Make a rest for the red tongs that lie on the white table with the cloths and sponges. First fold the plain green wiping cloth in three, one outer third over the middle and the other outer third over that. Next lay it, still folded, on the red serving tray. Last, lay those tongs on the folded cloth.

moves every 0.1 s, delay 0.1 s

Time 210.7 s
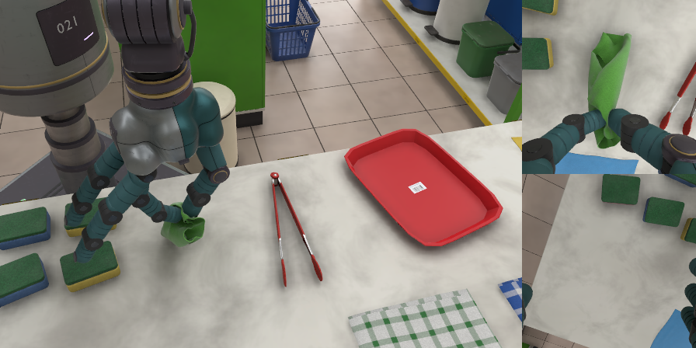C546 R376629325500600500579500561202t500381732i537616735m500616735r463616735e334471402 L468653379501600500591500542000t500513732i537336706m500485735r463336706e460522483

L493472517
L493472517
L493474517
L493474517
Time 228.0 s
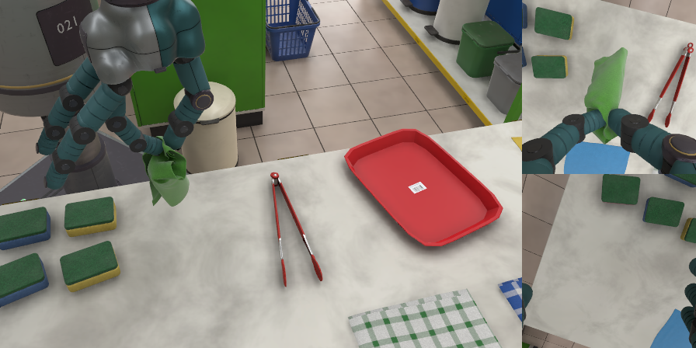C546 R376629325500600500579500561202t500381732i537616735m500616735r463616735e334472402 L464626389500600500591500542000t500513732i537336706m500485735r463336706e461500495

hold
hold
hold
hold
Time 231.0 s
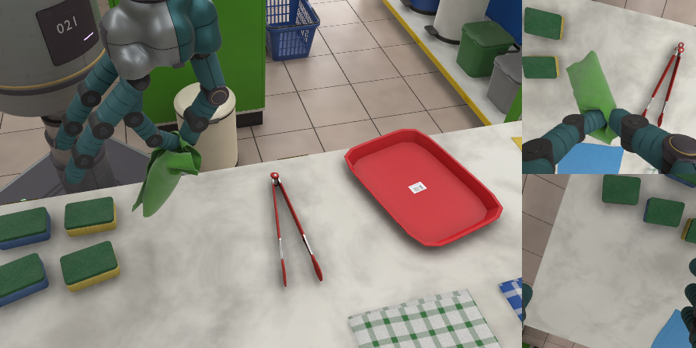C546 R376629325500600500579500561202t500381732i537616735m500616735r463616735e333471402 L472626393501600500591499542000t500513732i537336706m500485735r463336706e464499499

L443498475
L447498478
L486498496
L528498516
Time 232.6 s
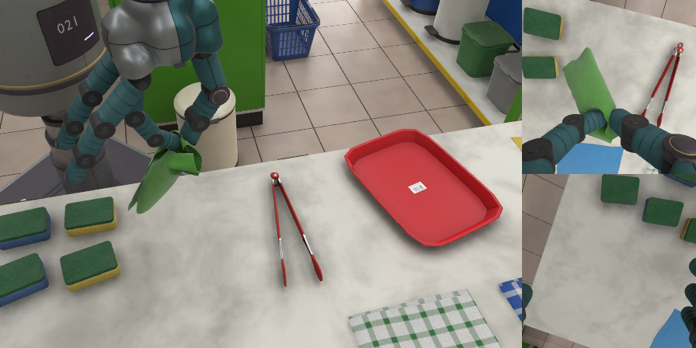C546 R377629326500600500579500561202t500381732i537616735m500616735r463616735e334471403 L472626393501600500591500542000t500513732i537336706m500485735r463336706e465500499

L463499485
L479498492
R500497503 L496497500
hold
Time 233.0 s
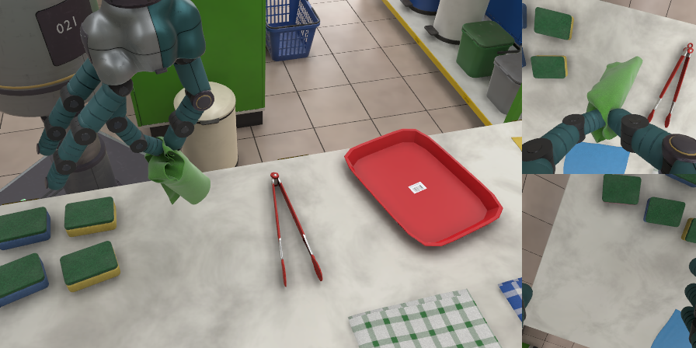C546 R376630325500600500579500561202t500381732i537616735m500616735r463616735e334472402 L463626389501600500591499542000t500513732i537336706m500485735r463336706e461500495

R501497503 L501498503
hold
hold
hold
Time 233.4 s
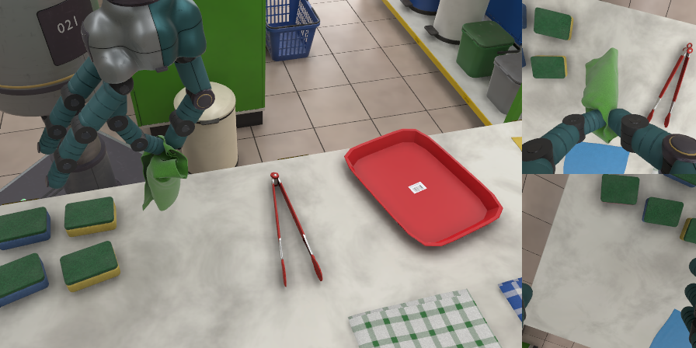C546 R377629325500600500579500561202t500381732i537616735m500616735r463616735e334471402 L464626390500600500591500542000t500513732i537336706m500485735r463336706e461500495

L499498502
L498497502
hold
hold
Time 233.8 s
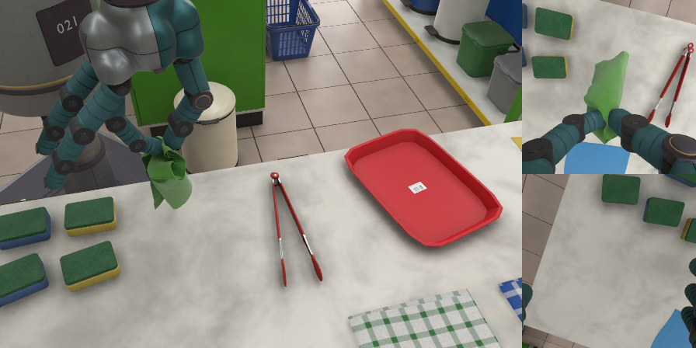C546 R376629325500600500579500561202t500381732i537616735m500616735r463616735e334472402 L463626389500600500591500542000t500513732i537336706m500485735r463336706e461500495

hold
hold
hold
hold
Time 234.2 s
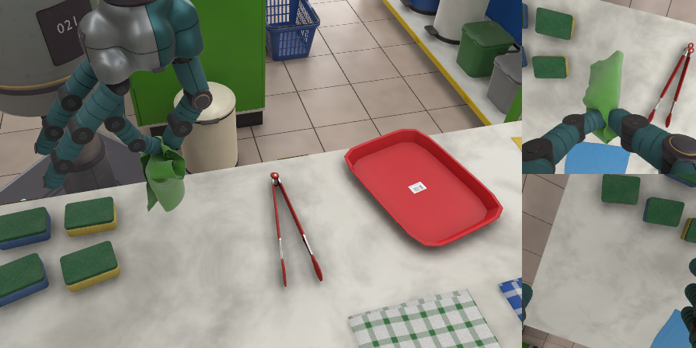C546 R376629325500600500579500561202t500381732i537616735m500616735r463616735e334472402 L463626389500600500591500542000t500513732i537336706m500485735r463336706e461500495

hold
hold
L500499500500490500500
L501500498500479500500
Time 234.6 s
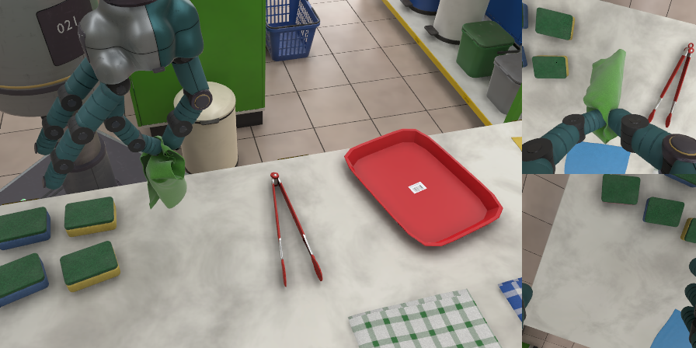C546 R376629325500600500579500561202t500381732i537616735m500616735r463616735e334472402 L463626389500600500591500542000t500513732i537336706m500485735r463336706e461500495

L501500496500471500500
L501500496500469500500
L501500495499468500500
L502500496500468500500
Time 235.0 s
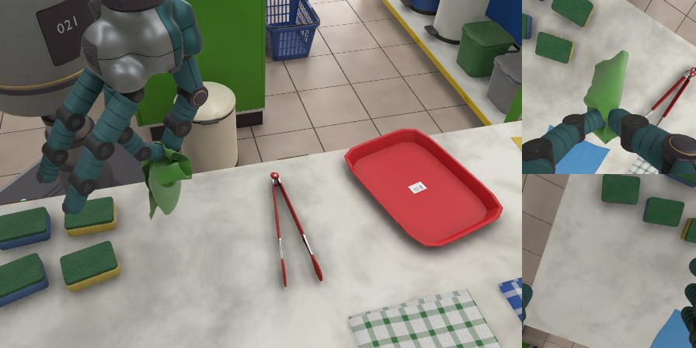C546 R376629325500600500579500561202t500381732i537616735m500616735r463616735e334472402 L464627387500600500566500575000t500513732i537336706m500485735r463336706e457499492

L502500496500468500500
L501500496500468500500
L500501496499468500500
L501501496499468499500e493507489
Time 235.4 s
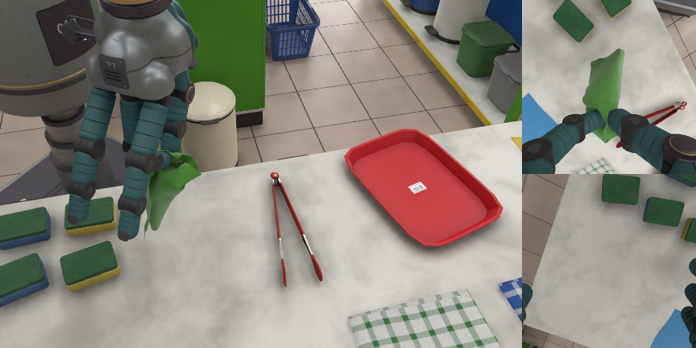C546 R376629325500600500579500561202t500381732i537616735m500616735r463616735e334471402 L465628385500600501530500595000t500512732i537336706m500485735r463336706e453499489

L502500496500468499500e493508490
L501500496500468500500e491508489
L502501495499468500500
L501501495499469500500
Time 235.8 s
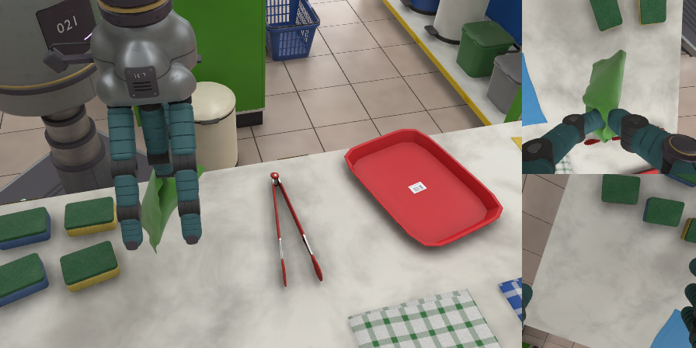C546 R376629325500600500579500561202t500381732i537616735m500616735r463616735e334471402 L465629383500600501484499599000t500512732i537336706m500485735r463336706e450500486

L501502496499469500500
L502502496499468500500
L501502496499468500500
L501502496499468500500
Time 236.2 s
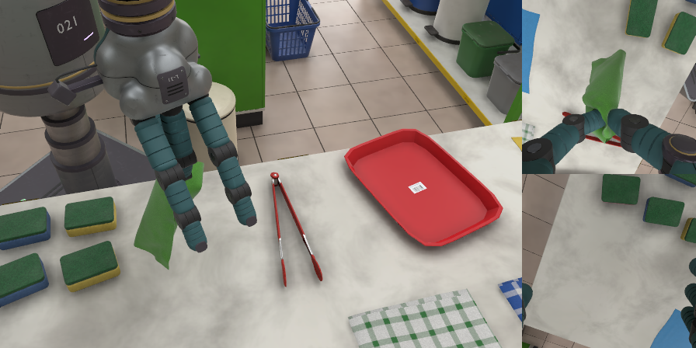C546 R376629325500600500579500561202t500381732i537616735m500616735r463616735e334471402 L466630380500600501441499581000t500512732i537336706m500485735r463336706e446501483

L501502496499469500500
L501503497499469500500
L501503496499468500500
L501503496499468499500
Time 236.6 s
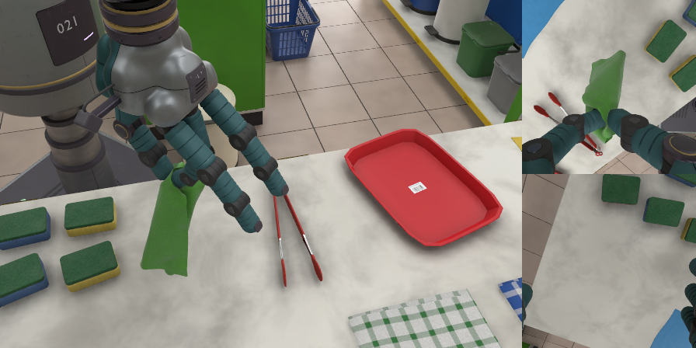C546 R376629325500600500579500561202t500381732i537616735m500616735r463616735e334471402 L467632378500600501411499546000t500512732i537336706m500485735r463336706e442502479

L501502496499468499500
L501503497499468499500
L501503498499468500500
L500505499499469500500
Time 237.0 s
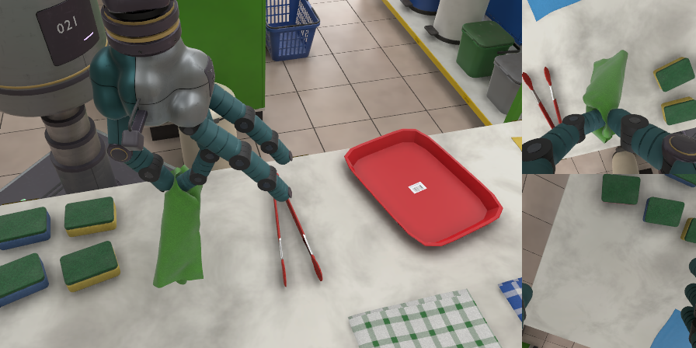C546 R376629325500600500579500561202t500381732i537616735m500616735r463616735e334471402 L467634376500600500400500501000t500512732i537336706m500485735r463336706e438504476

L501507499499474500500
L499512500499480499500
L497519506499488499500
L493525515
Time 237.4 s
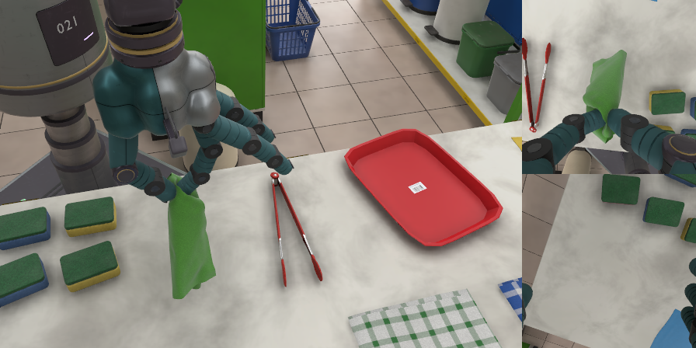C546 R376629325500600500579500561202t500381732i537616735m500616735r463616735e334471402 L468638375500600500407500463000t500512732i537336706m500485735r463336706e435506474

L491524523e505496503
L489519528
L488517529
L487517528
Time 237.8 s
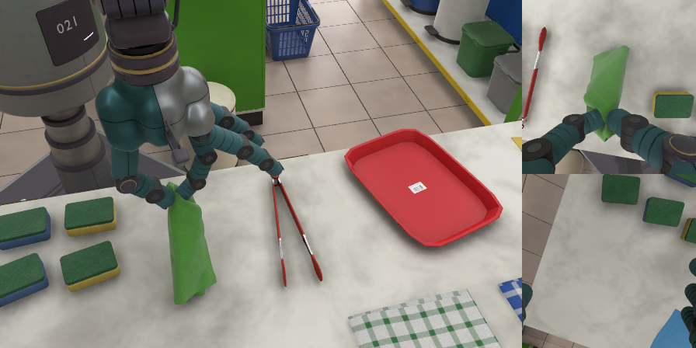C546 R376629325500600500579500561202t500381732i537616735m500616735r463616735e334471402 L465648382500600500409500459000t500512732i537336706m500485735r463336706e436503475

L488520527
L489521525
L489523525
L490524524
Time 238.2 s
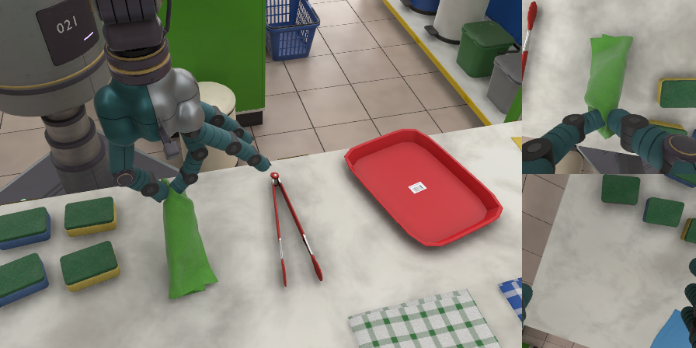C546 R376629325500600500579500561202t500381732i537616735m500616735r463616735e334472402 L460657392501600499409500459000t500512732i537336706m500485735r463336706e435498478

L491524523
L491526522
L491527520
L492528518
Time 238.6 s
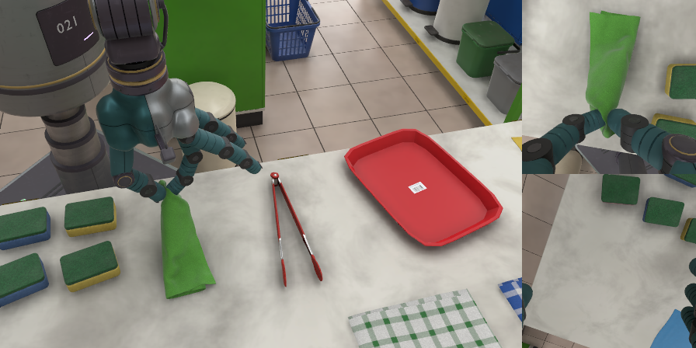C546 R376629325500600500579500561202t500381732i537616735m500616735r463616735e334472402 L456667401500600499409500459000t500512732i537336706m500485735r463336706e435499477

L493527514
L495524511
L496520509
L498515507
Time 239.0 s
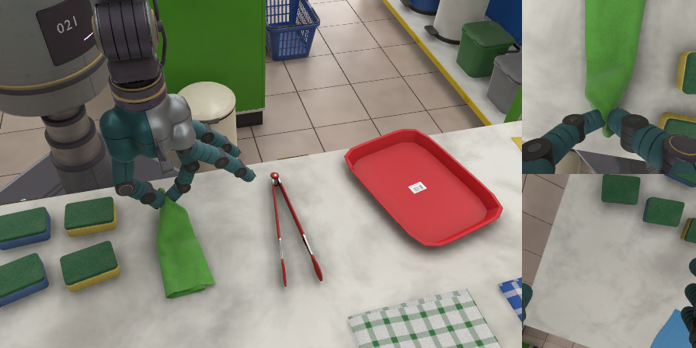C546 R376629325500600500579500561202t500381732i537616735m500616735r463616735e334472402 L453679406500600499409500459000t500512732i537336706m500485735r463336706e435504475

L499507504501498500500
hold
L500498501500499500500
hold
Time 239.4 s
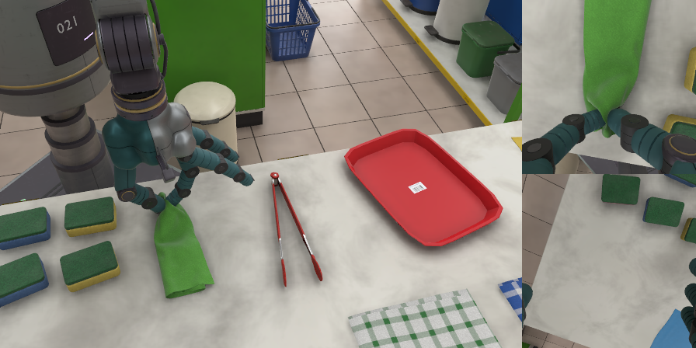C546 R376629325500600500579500561202t500381732i537616735m500616735r463616735e334471402 L452684408500600501409500458000t500512732i537336706m500485735r463336706e435507473

hold
hold
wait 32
L499505503
L498512504
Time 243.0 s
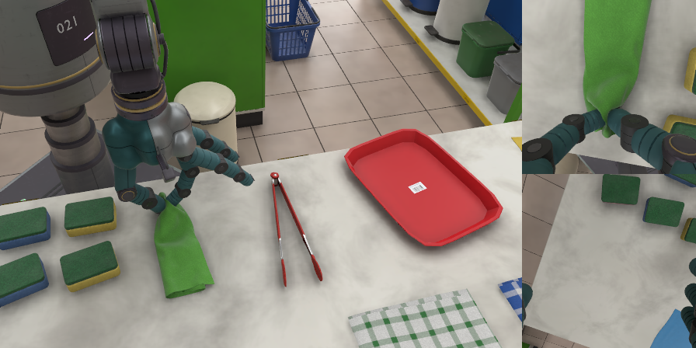C546 R376629325500600500579500561202t500381732i537616735m500616735r463616735e334472402 L453684408500600500409500458000t500512732i537336706m500485735r463336706e435507473

L498515505
L499512504
L499510504
L499508503
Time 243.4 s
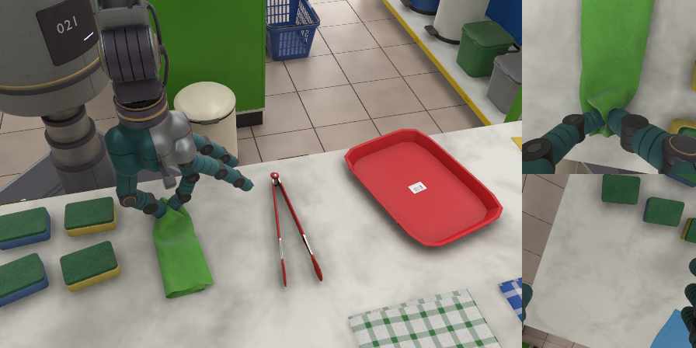C546 R376629325500600500579500561202t500381732i537616735m500616735r463616735e334472402 L452689409500600500409500458000t500512732i537336706m500485735r463336706e435510472

L499504501
hold
hold
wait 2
Lt500506500i500500501m500501500r500499500
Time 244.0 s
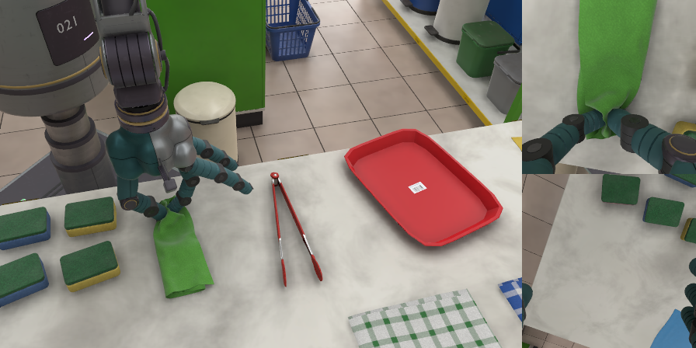C546 R376629325500600500579500561202t500381732i537616735m500616735r463616735e334472402 L452691409500600500409500458000t500512732i537336706m500485735r463336706e435512471

Lt500513500m500494500
Lt500520499m500487499
L499499502t500526499m500479499r500501501
Lt500527499m500476500
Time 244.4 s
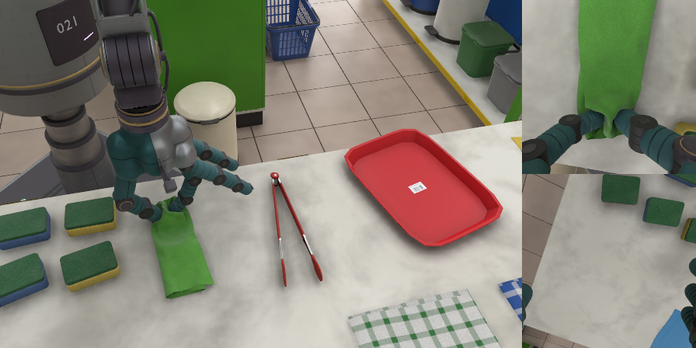C546 R376629325500600500579500561202t500381732i537616735m500616735r463616735e334472402 L452692409500600500409500458020t500526731i537336707m500478734r463335706e435512471

Lt500510500m500480500
Lt500499501m500487500
hold
Lm500499501
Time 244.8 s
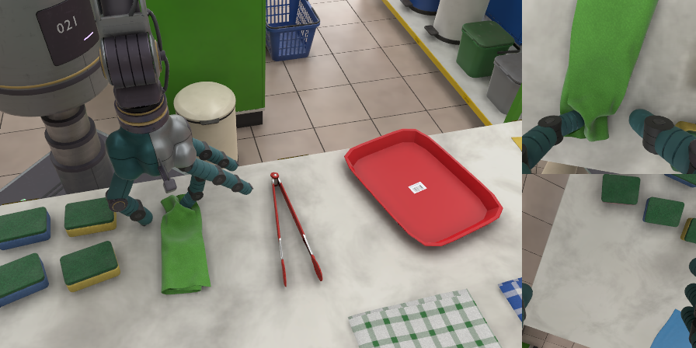C546 R376629325500600500579500561202t500381732i537616735m500616735r463616735e334472402 L452692409500600500409500458057t500541732i537336707m500455733r463336706e435512471

Lt500498500m500502501
Lm500505501
Lm500506501
Lm500507500
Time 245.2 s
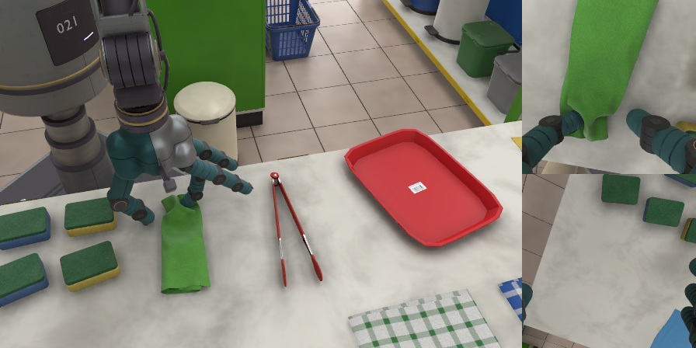C546 R376629325500600500579500561202t500381732i537616735m500616735r463616735e334472402 L452691409500600500409500458052t500538732i537336707m500458734r463336706e435512471

Lm500506500
Lm500505500
L500499501m500504500
Lm500503500
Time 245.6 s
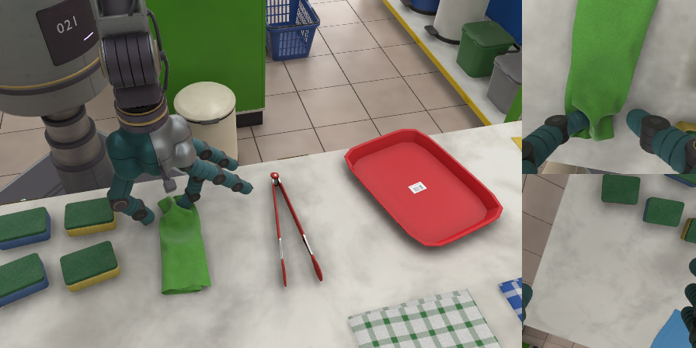C546 R376629325500600500579500561202t500381732i537616735m500616735r463616735e334472402 L452691409500600500409500458045t500538732i537336707m500465734r463336706e435512471

hold
L501495502
L504488503m500501501e506497504
L508481503m500500501e509493507
L511477503m500499500
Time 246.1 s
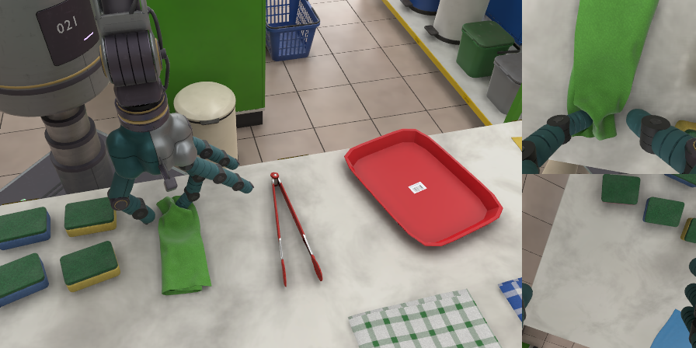C546 R376629325500600500579500561202t500381732i537616735m500616735r463616735e334472402 L452690410500600500409500458043t500538732i537336707m500466735r463336706e435511472

L512478503
L512480501
L508485501
L504491500
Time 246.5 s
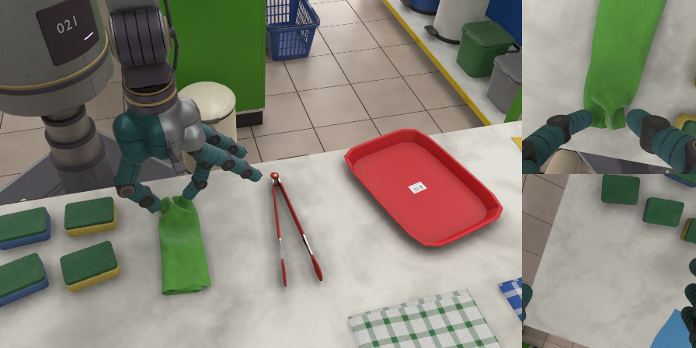C546 R376629325500600500579500561202t500381732i537616735m500616735r463616735e334472402 L457682410500600500409500458044t500538732i537336707m500466735r463336706e438505476

hold
hold
hold
hold
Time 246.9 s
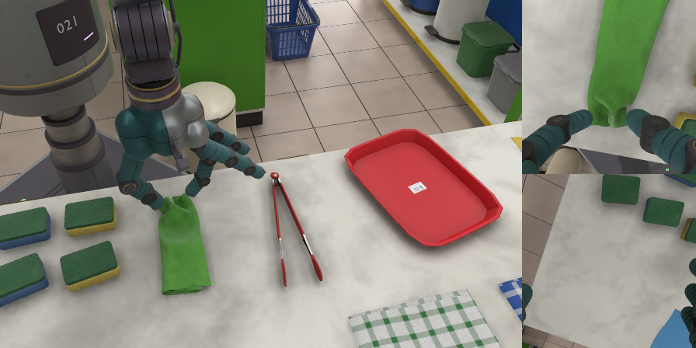C546 R376629325500600500579500561202t500381732i537616735m500616735r463616735e334472402 L458680410500600500409500458044t500538732i537336707m500466735r463336706e439504476

L501498502
hold
hold
L500499502
hold
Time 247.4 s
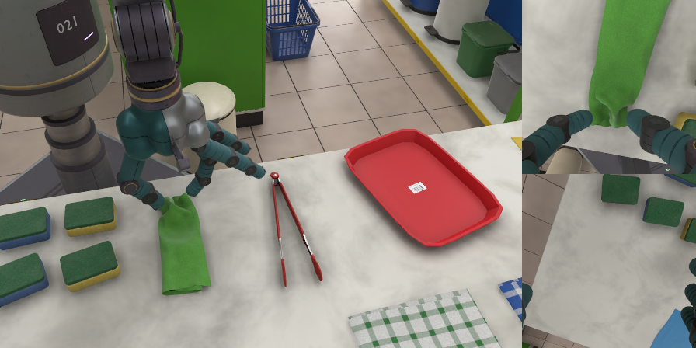C546 R376629325500600500579500561202t500381732i537616735m500616735r463616735e334472402 L458680410500600500409500458044t500538732i537336707m500466735r463336706e439504476

hold
L497502506500506499500t500497500m500503500
L495507509501512498500t500492500m500509500
L494513510501513498500t500488500m500512500
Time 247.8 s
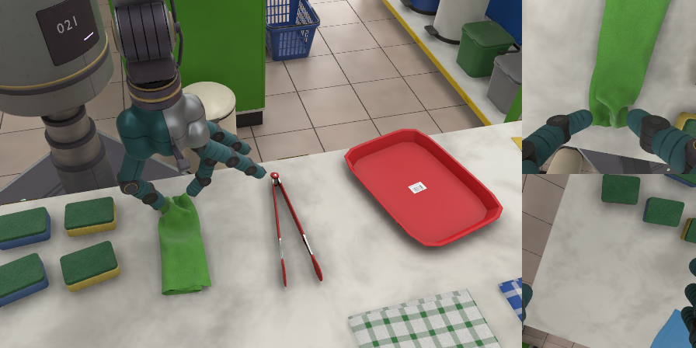C546 R376629325500600500579500561202t500381732i537616735m500616735r463616735e334472402 L458681411500600500408500460043t500538732i537336707m500466735r463336706e439504476

L495514507501509498500t500488500m500512500
L498512505t500495500m500505500
L499509502t500495500m500504500
L500508502t500498500m500504499r500501501
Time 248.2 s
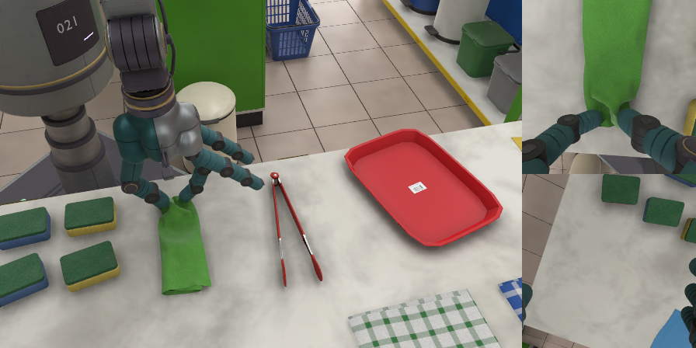C546 R376629325500600500579500561202t500381732i537616735m500616735r463616735e334472402 L457687413503600502404503473018t500526732i537336707m500479735r463336706e437508474

L499507501t500494498i500506505m500511496r500507506
L500507501t500499500i500500499m500501500r500500499
L500506501t500499500i500498498m500497501r500498498
L500504502t500500501i500496497
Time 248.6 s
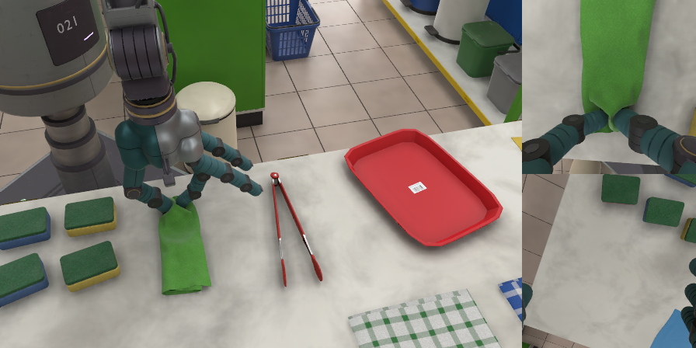C546 R376629325500600500579500561202t500381732i537616735m500616735r463616735e334472402 L457690413503600502404503473008t500522731i537340710m500486733r463340710e437510473

L499500502499500500500
hold
L500500502
Lt500501501
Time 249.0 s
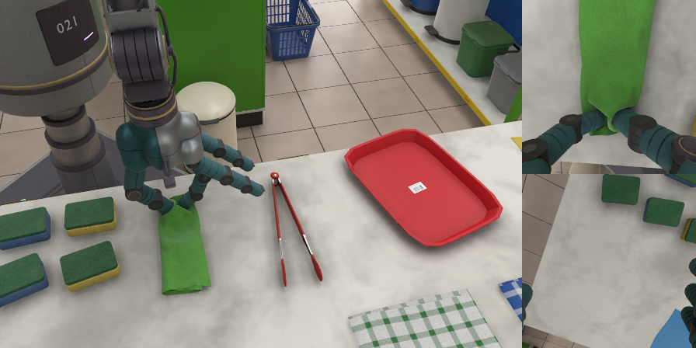C546 R376629325500600500579500561202t500381732i537616735m500616735r463616735e334472402 L457691413503600501404503473011t500521731i537335706m500481734r463336706e438511473

Lt500506501m500495500
Lt500514501m500489500
Lt500521500m500485500
Lt500521500
Lt500518500
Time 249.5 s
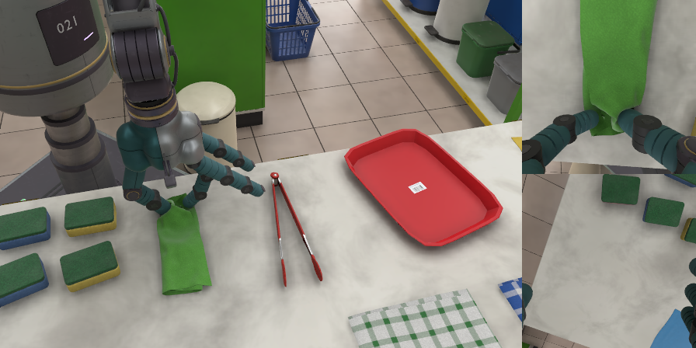C546 R376629325500600500579500561202t500381732i537616735m500616735r463616735e334472402 L457691413502600501404503473030t500530731i537335706m500472734r463336706e438511473

Lt500512501
Lt500507501
Lt500503501
Lt500500501
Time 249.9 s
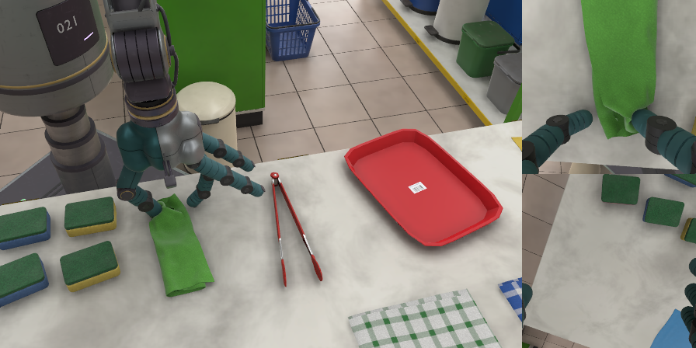C546 R376629325500600500579500561202t500381732i537616735m500616735r463616735e334472402 L457691413502600501404502473052t500545731i537335706m500465734r463336706e438511473

Lt500499501
Lt500498501
Lt500497501
Lt500496501
Lt500495501
Lt500495500
Lt500495500
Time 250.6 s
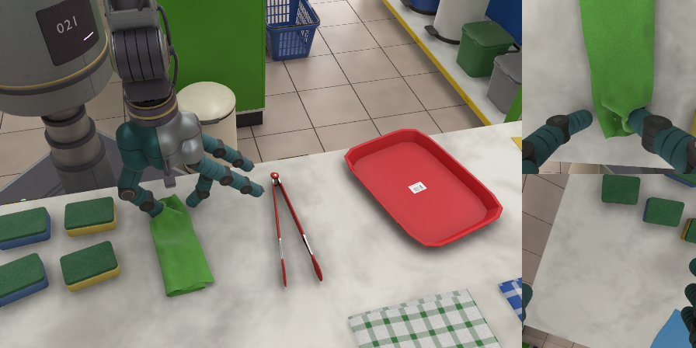C546 R376629325500600500579500561202t500381732i537616735m500616735r463616735e334472402 L456691413502600501404502473047t500541733i537335706m500465734r463336706e438511473

hold
Lt500497500
L500499502
L500493502
L499485502
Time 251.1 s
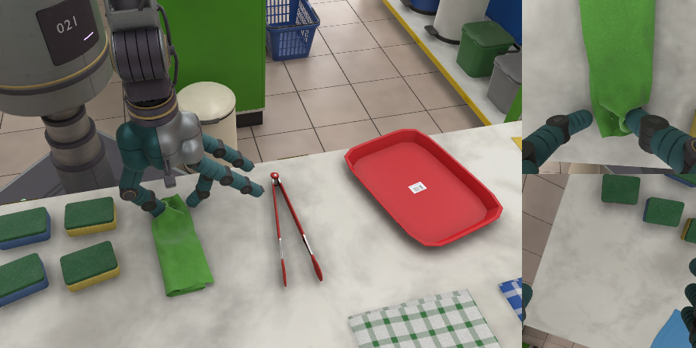C546 R376629325500600500579500561202t500381732i537616735m500616735r463616735e334472402 L456691413502600501404502473043t500537732i537335706m500465734r463336706e438511473

L497477500500498500500
L494475499500495501500t500501499
L490481497500493501500
L487489497500492500500
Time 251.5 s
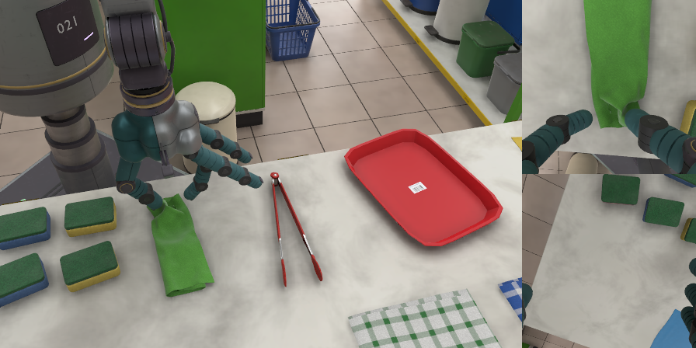C546 R376629325500600500579500561202t500381732i537616735m500616735r463616735e334472402 L456684413502600500405502470042t500536732i537335706m500465734r463336706e437505475

L489495498500495500500t500501500
hold
hold
hold
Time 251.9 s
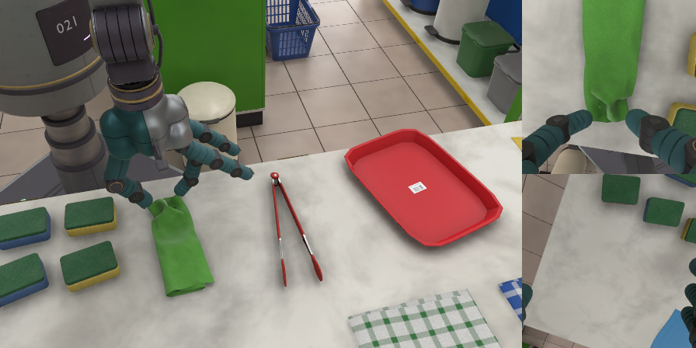C546 R376629325500600500579500561202t500381732i537616735m500616735r463616735e334472402 L452682412502600501407502463043t500537732i537335706m500465734r463336706e433503474

hold
Lt500495500m500505500
Lt500489500m500510500
Lt500489500m500511500
